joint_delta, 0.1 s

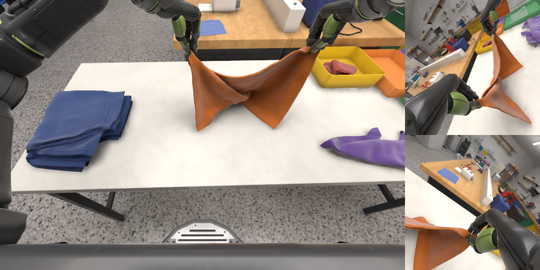R joints 127 59 -114 101 79 -61 46, 558 -305 259, 13 0 -99, 99 -1 13, 2, tips 17 41 123, 21 58 126, 4 57 125, -13 52 121, -28 54 109. L joints 93 30 -68 89 85 -69 9, 551 31 260, 8 -9 -99, -64 76 -12, 0, tips 18 -37 126, 22 -53 126, 5 -50 126, -13 -47 122, -28 -49 109. Torso joints 350. Base. Head 0 55. Camera 95 -2 507, 57 0 -82, 0 -100 0

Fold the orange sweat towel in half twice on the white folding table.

R537503491503516494491498t500513495i499491497m500497499r500500500l500500500 L513511521480550485439500t498479493i498512496m500504498r500501500l501500500 T499 B500500500
